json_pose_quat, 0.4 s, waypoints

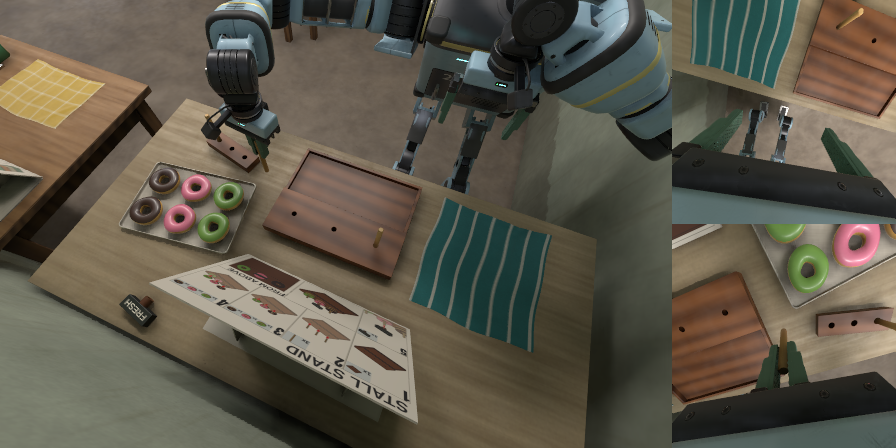R 542 -454 944, 0 0 -100, -17 -98 0, 11. L 431 -27 1074, 0 0 -100, 0 -100 0, 110. Base. Camera 910 -138 1509, -40 -14 -91, -34 94 0
{"right": {"position": [0.542, -0.454, 0.944], "rotation": [0.001, 0.996, -0.087, 0.000], "gripper": 0.011}, "left": {"position": [0.431, -0.027, 1.074], "rotation": [0.000, -1.000, 0.000, 0.000], "gripper": 0.110}, "base": [0.000, 0.000, 0.000]}

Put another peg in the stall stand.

{"right": {"position": [0.598, -0.308, 0.944], "rotation": [0.000, 0.996, -0.087, 0.001], "gripper": 0.000}}
